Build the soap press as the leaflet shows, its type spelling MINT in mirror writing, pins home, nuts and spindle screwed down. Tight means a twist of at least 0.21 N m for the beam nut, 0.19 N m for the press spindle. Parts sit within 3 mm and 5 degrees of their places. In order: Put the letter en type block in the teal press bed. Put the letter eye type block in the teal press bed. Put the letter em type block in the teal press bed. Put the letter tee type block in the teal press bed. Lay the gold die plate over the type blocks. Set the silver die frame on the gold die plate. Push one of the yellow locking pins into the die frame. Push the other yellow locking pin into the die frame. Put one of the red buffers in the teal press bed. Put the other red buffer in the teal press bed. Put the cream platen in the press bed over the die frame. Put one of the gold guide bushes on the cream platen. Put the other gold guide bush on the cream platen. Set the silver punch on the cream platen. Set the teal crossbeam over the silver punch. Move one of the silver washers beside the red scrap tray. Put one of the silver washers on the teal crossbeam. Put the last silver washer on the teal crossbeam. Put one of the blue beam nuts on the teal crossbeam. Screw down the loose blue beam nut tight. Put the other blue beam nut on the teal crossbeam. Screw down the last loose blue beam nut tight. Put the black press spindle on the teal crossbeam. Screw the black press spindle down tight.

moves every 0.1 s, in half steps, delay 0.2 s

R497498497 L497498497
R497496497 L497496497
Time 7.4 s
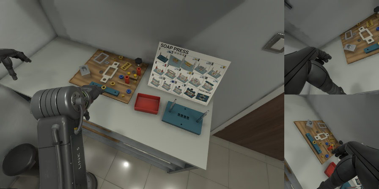C557 R459602306500600500505500600081t513490603i518589604m503589605r489590602l476588586e466595218 L381602347500600500495500400081t513510603i518411604m503410605r489410602l476412586e323583279

R497488497e501490501 L497488497e504492502
R497474497e501476501 L497476497e501478501
R497460497e501462501 L497462497e501462501
R497446497e500450503 L497448497e503452500
R497434497e497440503 L497434497e508448500
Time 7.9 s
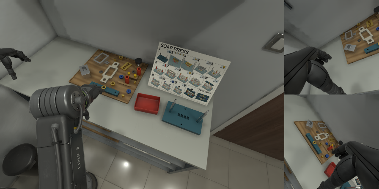C557 R459601306500600500505500600081t513490603i518589604m503589605r489590602l476588586e466594218 L381601347500600500495500400081t513510603i518411604m503410605r489410602l476412586e323582279

R499430499e496436504 L497430497e510446502
R499430499e496436504 L496430498e510444499
R497434497e497438503 L497434497e507444499
R497436497e500440503 L497436497e506444500
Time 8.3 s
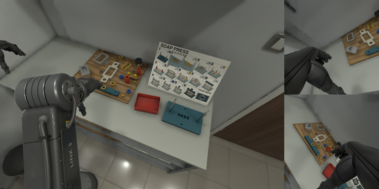C557 R459592305500600500505500600081t513490603i518589604m503589605r489590602l476588586e465585218 L381591347500600500495500400081t513510603i518411604m503410605r489410602l476412586e323574278

R497440497e501442501 L497442497e501444504
R497440497e501442501 L497442497e500444503
R496440498e501442501 L497442497e503444503
R496440498e501442501 L497438497e504444502
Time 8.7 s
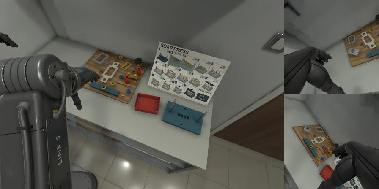C557 R459582306500600500505500600081t513490603i518589604m503589605r489590602l476588586e465576218 L381582347500600500495500400081t513510603i518411604m503410605r489410602l476412586e324565278

R497438497e501442501 L497438497e504444502
R497440497e501442501 L497440497e504444502
R497440497e501442501 L497442497e503444503
R497440497e501442501 L497440497e503444503
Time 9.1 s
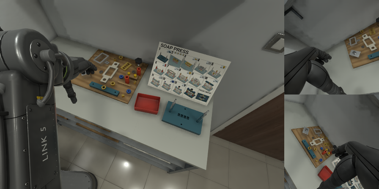C557 R459573306500600500505500600081t513490603i518589604m503589605r489590602l476588586e465567219 L381572347500600500495500400081t513510603i518411604m503410605r489410602l476412586e324555278

R497438497e499440501 L497438497e504442502
R497438497e500440500 L497438497e503442500
R497438497e499440501 L497438497e501442501
R497442497e503442500 L496444496e498442504
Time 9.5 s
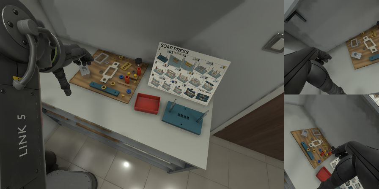C557 R459563306500600500505500600081t513490603i518589604m503589605r489590602l476588586e465557218 L381563347500600500495500400081t513510603i518411604m503410605r489410602l476412586e324546278

R497450497e506448500 L494452497e494440503
R497464497e506462500 L496464498e494454503
hold
hold
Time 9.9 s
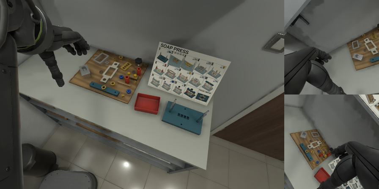C557 R459555306500600500505500600081t513490603i518589604m503589605r489590602l476588586e465548218 L381554347500600500495500400081t513510603i518411604m503410605r489410602l476412586e323537278

hold
hold
hold
B502500495
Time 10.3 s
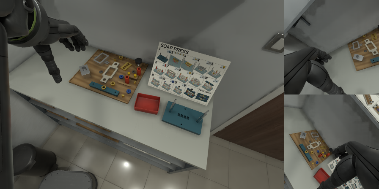C557 R459552306500600500505500600081t513490603i518589604m503589605r489590602l476588586e466546218 L381552347500600500495500400081t513510603i518411604m503410605r489410602l476412586e323533279

B506501487
B510501477
B514502468
R499498501 B517502460
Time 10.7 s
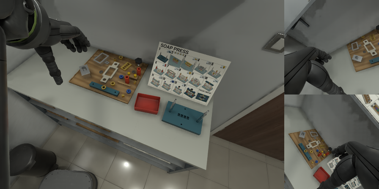C557 R461552304500600500507500600081t513490603i518589604m503589605r489590602l476588586e466545217 L384552347500600500493500400081t513510603i518411604m503410605r489410602l476412586e324533280

B521502452
B524502444
B528502436
B530502430
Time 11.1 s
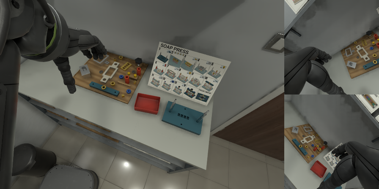C557 R472552298500600500520500598081t513490603i518589604m503589605r489590602l476588586e465545211 L400552350500600500480500402081t513510603i518411604m503410605r489410602l476412586e331533290

B532503426
B534503422
L494498497 B535502419
R496498498 B536502417
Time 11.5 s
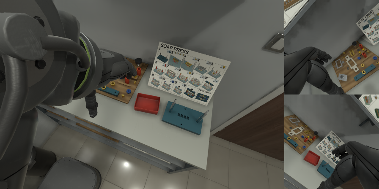C557 R487552284500600500540500592081t513490603i518589604m503589605r489590602l476588586e463545201 L428552350500600500460500408081t513510603i518411604m503410605r489410602l476412586e347533305

B536502416
B536502416
B535502418
B534503421
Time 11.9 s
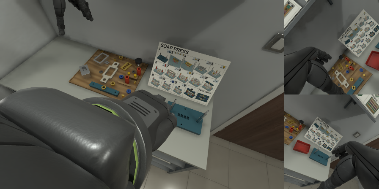C557 R500552264500600500561500579081t513490603i518589604m503589605r489590602l476588586e457545189 L459552342500600500439500421081t513510603i518411604m503410605r489410602l476412586e370533318

B533503425
B531503429
B528502435
B525502442
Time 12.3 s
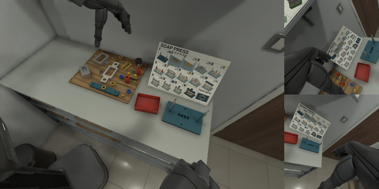C557 R508552243500600500577500563081t513490603i518589604m503589605r489590602l476588586e449545180 L486552329500600500423500437081t513510603i518411604m503410605r489410602l476412586e394533326

B522502449
B519502457
B515501465
B511501474
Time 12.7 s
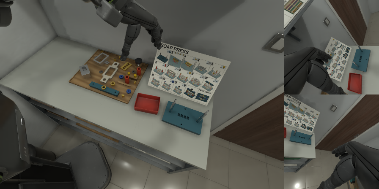C557 R511552226500600500587500550081t513490603i518589604m503589605r489590602l476588586e441546174 L503552315499600500413500450081t513510603i518411604m503410605r489410602l476412586e413533327

B506501484
hold
hold
hold
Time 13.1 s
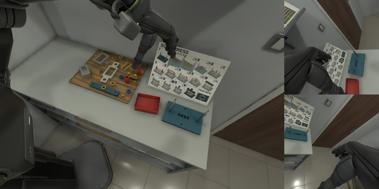C557 R511552220500600500590500544081t513490603i518589604m503589605r489590602l476588586e437545172 L510552308499600500410500456081t513510603i518411604m503410605r489410602l476412586e421533327

hold
hold
hold
L497502500497500500500
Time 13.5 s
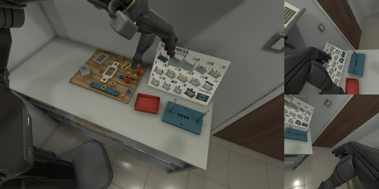C557 R511552220500600500590500544081t513490603i518589604m503589605r489590602l476588586e437545172 L509552308500600500410500456081t513510603i518411604m503410605r489410602l476412586e421533327

L502508496489498497500
L509520489475496497500
L520536481459492495500
L529548472441488496500
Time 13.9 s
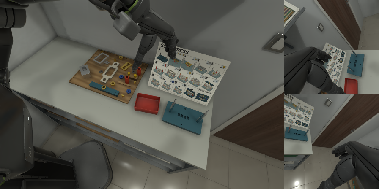C557 R511552220500600500590500544081t513490603i518589604m503589605r489590602l476588586e437545172 L510553308500600497410499456081t513510603i518411604m503410605r489410602l476412586e422533327

L535558464422482497500
L536558457405474499500
L535554453385464504500
L534546451368454512500e529566597
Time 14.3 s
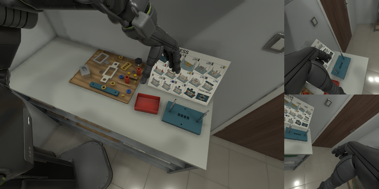C557 R511552220500600500590500544081t513490603i518589604m503589605r489590602l476588586e437545172 L515560302503594466413486452081t513510603i518411604m503410605r489410602l476412586e424536333

L531534460351444523500e527582610
L530518477336436534500e523596617
L528502504322428551500e513610621
L529492539309424566500e503622622
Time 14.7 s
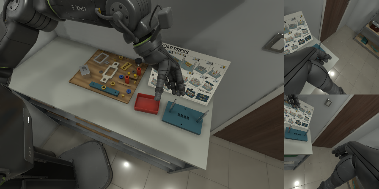C557 R511552220500600500590500544081t513490603i518589604m503589605r489590602l476588586e437545172 L521566293513552415428446456081t513510603i518411604m503410605r489410602l476412586e428544347

L526490583299422581500e487634623
L522498628290424593500e472646621
L516518670281428601500e459654614
L504546704274432605500e441656606
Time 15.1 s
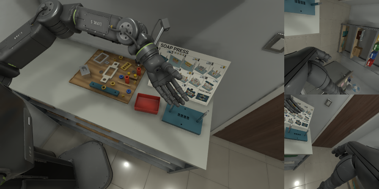C557 R511552220500600500590500544081t513490603i518589604m503589605r489590602l476588586e437545172 L527563298547470417464407513081t513510603i518411604m503410605r489410602l476412586e430561365

L485578727268436602500e420660599
L460610740266438596500e399654588
L435638739265440586500e384648575
L405658728269438574500e371630562
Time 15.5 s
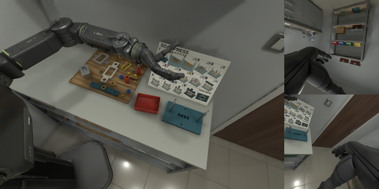C557 R511552220500600500590500544081t513490603i518589604m503589605r489590602l476588586e437546172 L530569331591458499485465592081t513510603i518411604m503410605r489410602l476412586e422584383

L380670711276432561500e360612550
L352676693287424549500e350590540
L322684687298408540500e335566533
L287690692319394537500e321532527
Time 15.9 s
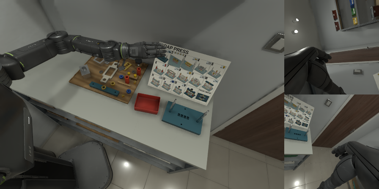C557 R511552220500600500590500544081t513490603i518589604m503589605r489590602l476588586e437546172 L517595367586531541449560561081t513510603i518411604m503410605r489410602l476412586e403604394

L261682689350384540500
L245662676384386544500
L242630649411392546500
L248598618432398545500
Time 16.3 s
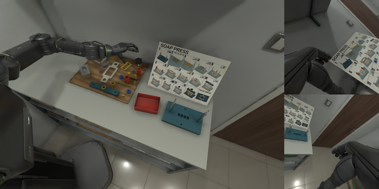C557 R511552220500600500590500544081t513490603i518589604m503589605r489590602l476588586e437546172 L485626397554581523429558461081t513510603i518411604m503410605r490410602l476412586e376612399

L263568588448406544500
L286542563459414541500
L311522542469424537500
L337508526477434533500
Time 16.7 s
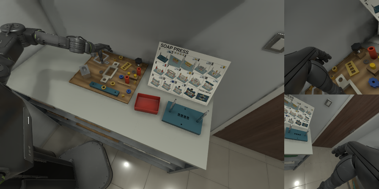C557 R511552220500600500590500544081t513490603i518589604m503589605r489590602l476588586e437545172 L447642415524597509454520413081t513510603i518411604m503410605r490410602l476412586e351600400

L365500515482446528500e458434479
L394496507488458522500e471442484
L424494504494470517500
L452494502497480511500
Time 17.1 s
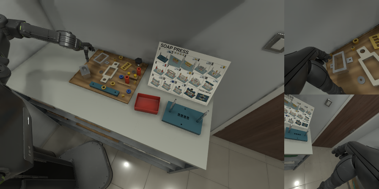C557 R511552220500600500590500544081t513490603i518589604m503589605r489590602l476588586e437545172 L421644420506600502485503401081t513510603i518411604m503410605r489410602l476412586e340588396

hold
hold
hold
hold
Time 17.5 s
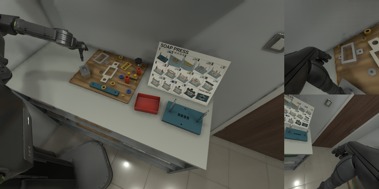C557 R511552220500600500590500544081t513490603i518589604m503589605r489590602l476588586e437545172 L414644420501600500496500400081t513510603i518411604m503410605r489410602l476412586e338582395

hold
hold
hold
L497498497
hold
hold
L497498497
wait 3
Li499500500m500508500r500503501
Li497500500m500529494r500520500l501510505
Li496500500m501546476r501549484l504536503
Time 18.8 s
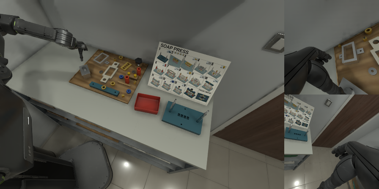C557 R511552220500600500590500544081t513490603i518589604m503589605r489590602l476588586e437545172 L413644420500600500496500400081t513510603i518411604m503410605r489410602l476412586e338582395

Li496500500m502541464r502550462l506553484
Lm503522468r501531456l504541462
Lm501507484
Lm500502494r501501489l500501481
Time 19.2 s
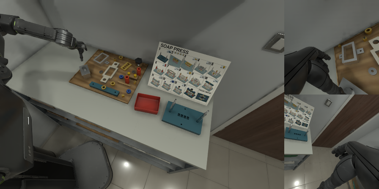C557 R511552220500600500590500544081t513490603i518589604m503589605r489590602l476588586e437545172 L413644420500600500496500400064t513510603i514411604m504457583r490458586l480450588e338582395

Lm500500495r501500496l501500495
L498498504500502500500m500500496l501500498
L501500521499508501500l501500498
L503506544500514503500
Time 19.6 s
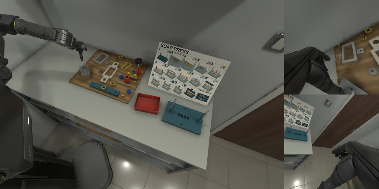C557 R511552220500600500590500544081t513490603i518589604m503589605r489590602l476588586e437545172 L413644420500600500496500400060t513510603i513412604m505464565r492467557l482467553e338582395

L505518572501524504500
L510532595501530504500t500496501i500504501l500500499
L514544611501534504500t500491501i500510501
L517552619501536504500t500488501i500512501
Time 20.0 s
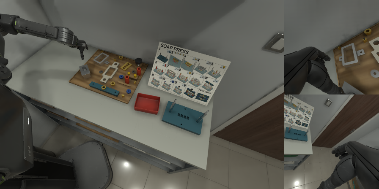C557 R511552220500600500590500544081t513490603i518589604m503589605r489590602l476588586e437545172 L414645425499600500490499400060t513511603i513412604m505463563r492466555l483467551e338583395

L517556625504538504500t500487500i500509499
L517558628506540506500t500488500i500509499
L517560625506542506500t500488500i500510500
L521562621507542507500t500487500i500512500
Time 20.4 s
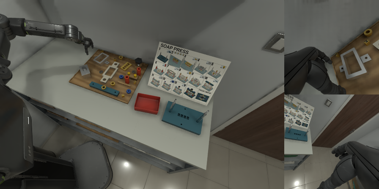C557 R511552220500600500590500544081t513490603i518589604m503589605r489590602l476588586e437545172 L417652443496600500472498404041t513498605i513426606m505464563r492466555l482467550e342590397

L526568611510538510500t500489500i500510500
L527570598511528512500i500505500
L525568581511516512500t500498500i500503500
L520562564510506510500i500503500
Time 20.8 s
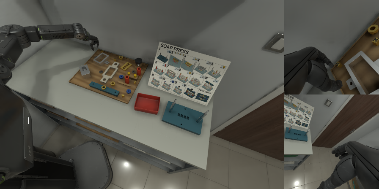C557 R511552220500600500590500544081t513490603i518589604m503589605r489590602l476588586e437545172 L420662462492600503451498413020t513483605i513439605m505464563r492466555l482467550e351603399

L510550543508500509500t500491498i501512497m500500498r500500499l500500498
L505538526t500499500i499500500m500499500r499500500l500500499
Li500497500m500500501
Lm500500501r500500501l500500501
